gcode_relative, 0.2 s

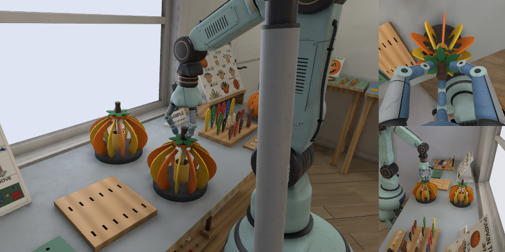R 287 -19 206, 0 0 -100, -84 -55 0, 35, tips 0 -26 146, 22 13 146, -22 13 146. Base. Camera -176 614 564, 53 -75 -40, -80 -60 8

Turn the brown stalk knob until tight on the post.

G91 G1 X0.1 Y0.0 Z-1.5 A0.0 B0.0 C22.9 S35.5
